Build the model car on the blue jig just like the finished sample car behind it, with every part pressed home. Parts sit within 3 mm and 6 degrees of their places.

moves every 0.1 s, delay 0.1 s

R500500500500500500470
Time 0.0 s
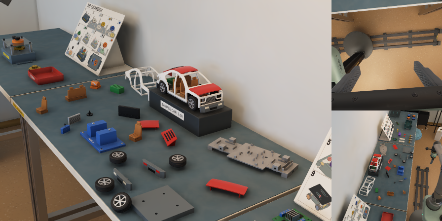C523 R380590537500600500554500416110e320519604

R505504503
R512509507
R523517512
R533525517
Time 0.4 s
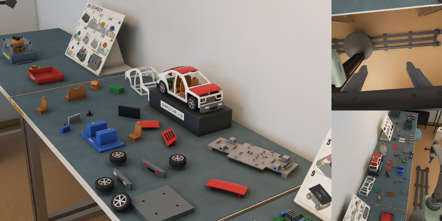C523 R383593539500600500554500416080e322520604

R540530521
R543532523
R543532523
R543532523
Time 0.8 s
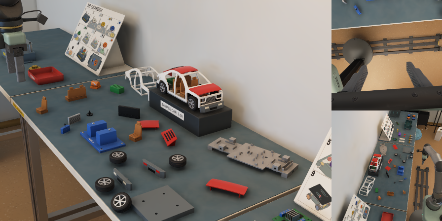C523 R401606548500600500554500416080e333523605

R543532523
R543532522
R543532522
R542532523
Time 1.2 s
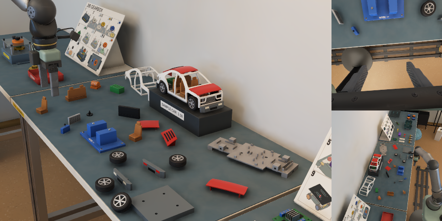C523 R420620559499600500554500416080e349529607

R543532523
R542532522
R538529520
R531524517
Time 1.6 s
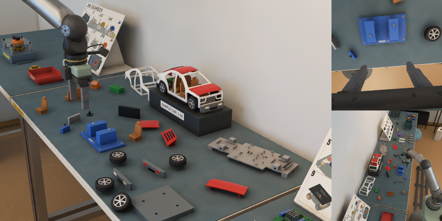C523 R439635569499600500554500416080e365539609

R523517512
R516511508
R509506505
hold
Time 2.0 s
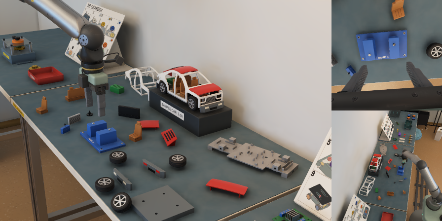C523 R448642574500600500554500416080e373547610

hold
hold
hold
R505501509501499499460e502502506
R511502520502498498460
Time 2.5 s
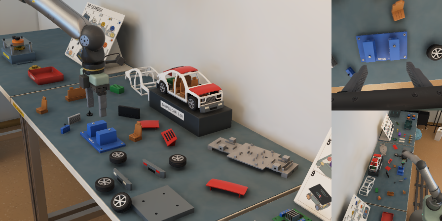C523 R449642574500600500554500416080e374548610

R517504535503497497460
R521505542504496497482
R521505542504496497500
R518504536503497497500
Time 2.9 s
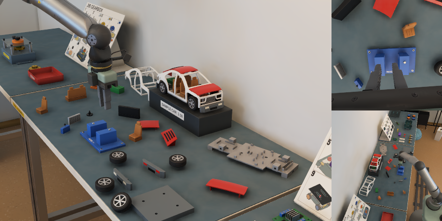C523 R457644590504600505559502419022e376550616

R512502525502497497500
R508502517502498498500
R504501507
R501500502
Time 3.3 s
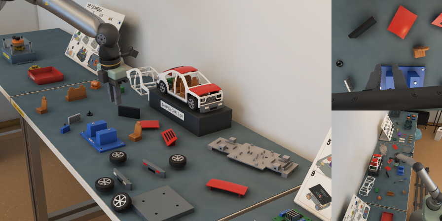C523 R462645600507599509561502421022e377552617

R500500500
hold
hold
B500496500
B500489500
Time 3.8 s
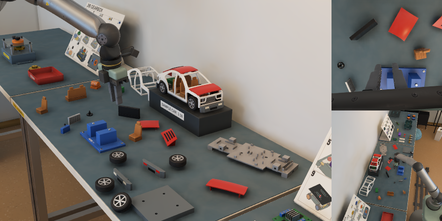C523 R462645600507599509561502421022e378552617

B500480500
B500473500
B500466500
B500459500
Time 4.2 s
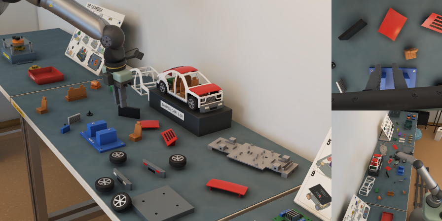C523 R468645590507599509561502421022e384551607

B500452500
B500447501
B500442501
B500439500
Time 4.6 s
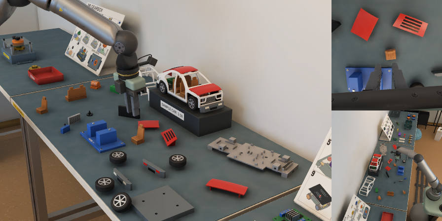C523 R479645574507599509561502421022e393551594

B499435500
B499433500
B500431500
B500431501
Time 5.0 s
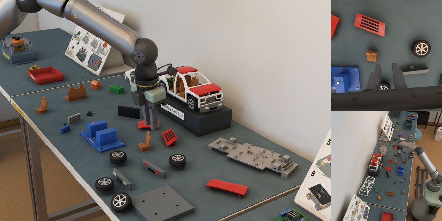C523 R497645546507599509561502421022e412551563

B500431501
B500432500
B500434500
B499437500
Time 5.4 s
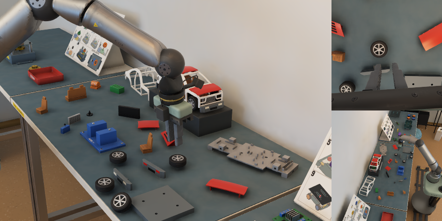C523 R513645520507599509562503421022e429552537

B499441500
B500446500
B500451501
B500457501
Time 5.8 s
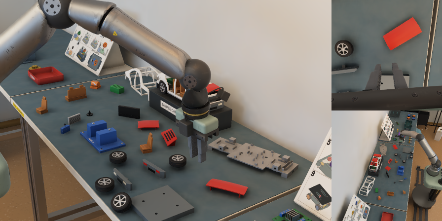C523 R527645500507599509562503421022e442552517

B500464500
B500471500
B500478500
B500486500
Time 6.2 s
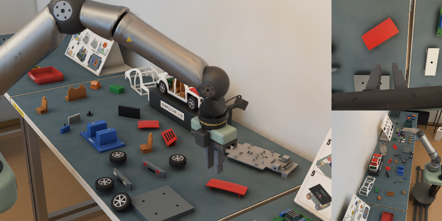C523 R534645489507599509562503421022e448552507

B500494500
hold
hold
hold
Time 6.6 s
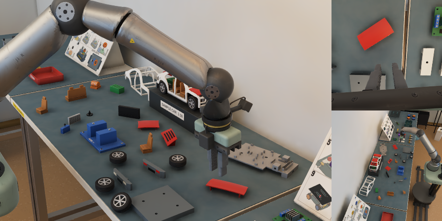C523 R535645487507599509562503421022e450552504

hold
R505501509501499499500
R510502520502498498500
R517504534503497497500
R523505545504496496500
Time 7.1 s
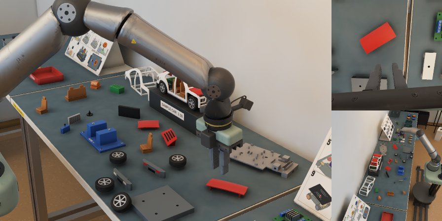C523 R538645493509599511563503423022e452553506

R526506550504495495500
R527506552504495494500
R527505553505495494500
R527505553505495495500
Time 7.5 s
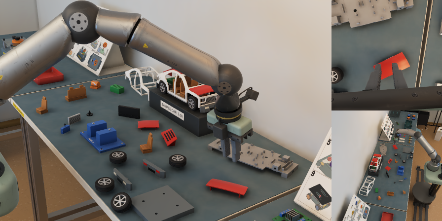C523 R549648516515597518569503428022e456561512

R526506551504495494500
R525506550504496494500
R522504543504497495500
R518504534503497496500
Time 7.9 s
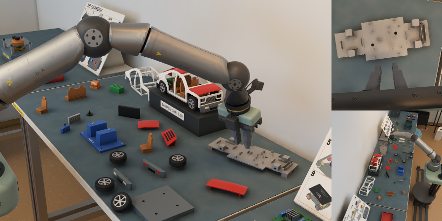C523 R559650536520595524574502432022e461570516

R513502524502498497500
R508501516501498498500
R504501508501499498500
hold
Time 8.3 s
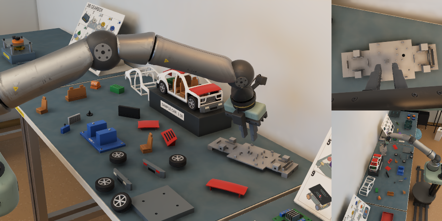C523 R566651548524593528576500435022e464578520

hold
hold
R502508501
R503518503
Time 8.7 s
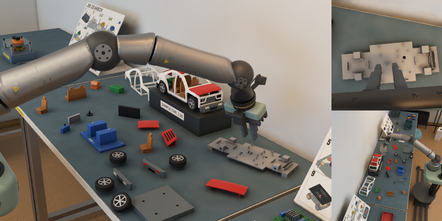C523 R566651548524593529576500435022e464578520

R503523504
R503522503
R502517502
R502513502
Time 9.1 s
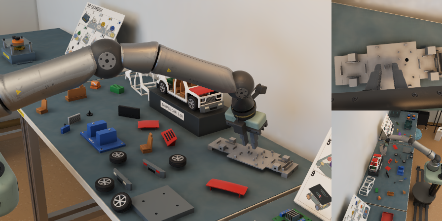C523 R567660549524593529576500435022e466584520

R501508502
R500505501
R500502500
hold
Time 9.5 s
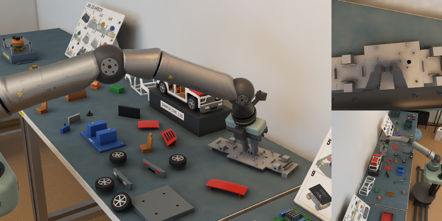C523 R568664550524593529576500435022e467587521

hold
R500500500500500500478
hold
hold
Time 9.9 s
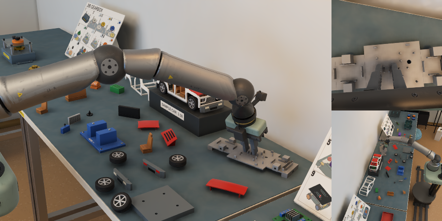C523 R568664550525593529576500435012e467587520

hold
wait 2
R500490500
R499477500
R497461501
